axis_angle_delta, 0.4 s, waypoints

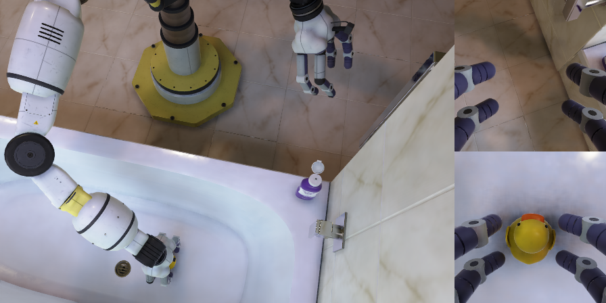R 683 -697 111, 1 0 -100, -57 82 0, 76, tips 30 -50 235, 29 51 234, -29 51 235, -29 -51 234. L 715 77 709, 51 13 -85, 25 -97 0, 96, tips 29 61 235, 29 -60 235, -29 -60 235, -29 61 235. Camera 963 -603 1647, -28 26 -92, 69 73 0

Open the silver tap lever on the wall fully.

right position: 1.5 1.9 11.0; rotation: 0.59 -0.80 -0.02 3.3; gripper: 7.5; thumb: 0.0 0.0 0.0; index: 0.0 0.0 0.0; middle: 0.0 0.0 0.0; ring: 0.0 0.0 0.0
left position: 0.0 0.0 0.0; gripper: 9.6; index: 0.0 0.0 0.0; middle: 0.0 0.0 0.0; ring: 0.0 -0.1 0.0
